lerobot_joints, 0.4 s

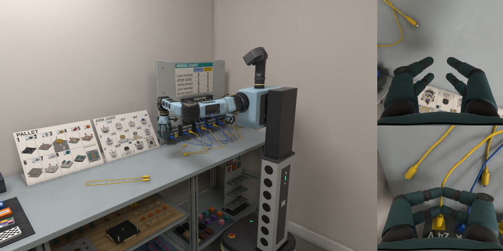R joints 88 45 -111 57 101 -70 -88, 577 -381 52, 3 1 -100, -15 99 0, 0, tips 19 -3 110, 19 8 111, -19 6 109, -19 -6 109. L joints 70 82 -68 98 87 -92 -50, 434 454 162, 1 0 -100, -42 91 0, 24, tips 18 20 131, 19 -20 131, -19 -20 131, -19 20 131. Torso joints 741. Base. Camera -816 1366 626, 72 -64 -25, -67 -74 -2
{"right_j1.pos": 88.4, "right_j2.pos": 44.6, "right_j3.pos": -110.6, "right_j4.pos": 57.0, "right_j5.pos": 101.3, "right_j6.pos": -69.8, "right_j7.pos": -87.7, "right_grip.pos": 0, "right_thumb_x.pos": 18.6, "right_thumb_y.pos": -2.7, "right_thumb_z.pos": 109.8, "right_index_x.pos": 18.6, "right_index_y.pos": 8.0, "right_index_z.pos": 110.6, "right_middle_x.pos": -18.6, "right_middle_y.pos": 5.8, "right_middle_z.pos": 109.2, "right_ring_x.pos": -18.6, "right_ring_y.pos": -5.7, "right_ring_z.pos": 108.7, "left_j1.pos": 70.2, "left_j2.pos": 82.3, "left_j3.pos": -67.8, "left_j4.pos": 98.0, "left_j5.pos": 87.4, "left_j6.pos": -92.4, "left_j7.pos": -49.8, "left_grip.pos": 21, "left_thumb_x.pos": 18.4, "left_thumb_y.pos": 20.2, "left_thumb_z.pos": 131.1, "left_index_x.pos": 18.6, "left_index_y.pos": -19.9, "left_index_z.pos": 131.0, "left_middle_x.pos": -18.6, "left_middle_y.pos": -20.1, "left_middle_z.pos": 131.0, "left_ring_x.pos": -18.6, "left_ring_y.pos": 20.2, "left_ring_z.pos": 131.3, "t1.pos": 740.7, "forward.pos": 0.0, "left.pos": 0.0, "turn_left.pos": 0.0}

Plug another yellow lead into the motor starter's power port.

{"right_j1.pos": 88.4, "right_j2.pos": 45.0, "right_j3.pos": -110.4, "right_j4.pos": 57.8, "right_j5.pos": 100.9, "right_j6.pos": -69.8, "right_j7.pos": -87.2, "right_grip.pos": 0, "right_thumb_x.pos": 18.6, "right_thumb_y.pos": 7.2, "right_thumb_z.pos": 100.9, "right_index_x.pos": 18.6, "right_index_y.pos": -8.0, "right_index_z.pos": 96.6, "right_middle_x.pos": -18.6, "right_middle_y.pos": -7.2, "right_middle_z.pos": 97.4, "right_ring_x.pos": -18.6, "right_ring_y.pos": 7.1, "right_ring_z.pos": 97.8, "left_j1.pos": 70.2, "left_j2.pos": 82.1, "left_j3.pos": -67.8, "left_j4.pos": 97.7, "left_j5.pos": 87.4, "left_j6.pos": -92.4, "left_j7.pos": -49.8, "left_grip.pos": 22, "left_thumb_x.pos": 18.8, "left_thumb_y.pos": 20.4, "left_thumb_z.pos": 130.6, "left_index_x.pos": 18.6, "left_index_y.pos": -21.1, "left_index_z.pos": 130.7, "left_middle_x.pos": -18.6, "left_middle_y.pos": -20.5, "left_middle_z.pos": 130.5, "left_ring_x.pos": -18.6, "left_ring_y.pos": 20.7, "left_ring_z.pos": 130.9, "t1.pos": 740.6, "forward.pos": 0.2, "left.pos": 0.0, "turn_left.pos": 0.0}
